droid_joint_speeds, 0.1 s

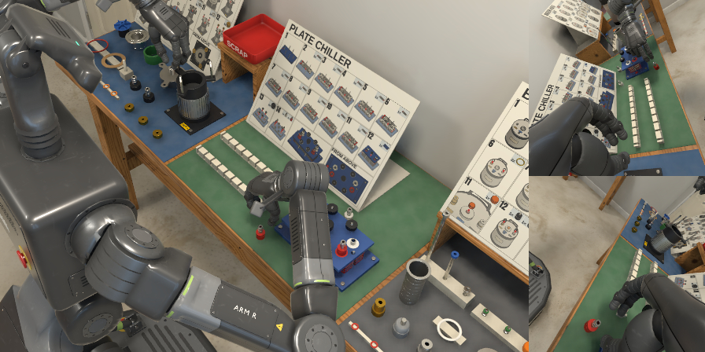R joints 53 47 -49 116 89 -78 -35, 380 -119 90, 1 0 -100, -3 100 0, 34, tips 15 23 124, 23 71 125, 6 71 125, -10 40 66, -21 39 60. L joints 93 73 -67 111 115 -78 -26, 402 265 264, 0 0 -100, -39 92 0, 14, tips 15 -32 124, 24 -61 126, 6 -61 125, -10 -40 66, -21 -39 59. Torso joints 250. Base. Camera -105 -747 1103, 41 53 -75, 79 -61 0

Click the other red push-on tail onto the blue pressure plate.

[-0.08, -0.07, -0.09, -0.06, -0.03, 0.03, -0.10, 0.64, 0.000, 0.000, 0.000, 0.000, 0.000, 0.000, 0.000, 0.000, 0.000, 0.000, 0.000, 0.000, 0.000, 0.000, 0.000, 0.00, 0.00, 0.00, 0.00, 0.00, 0.00, 0.00, 0.85, 0.000, 0.000, 0.000, 0.000, 0.000, 0.000, 0.000, 0.000, 0.000, 0.000, 0.000, 0.000, 0.000, 0.000, 0.000, 0.000, 0.000, 0.000, 0.00]
